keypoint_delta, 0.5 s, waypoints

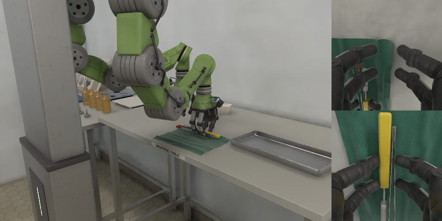R 134 403 1125, 0 100 0, -72 0 -69, 17, tips 18 -15 146, 18 18 146, -18 19 146, -18 -17 146. L 64 364 1273, 0 100 0, 73 0 68, 24, tips 18 20 147, 18 -20 147, -18 -20 147, -18 20 147. Base. Camera 1321, -1 27 96, 100 4 0

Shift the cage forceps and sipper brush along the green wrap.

R493515494488500489510500510t500511496i500484494m500484494r500515494 L500500499503499503496499496t500500500i500500500m500500500r500500500 B500500500
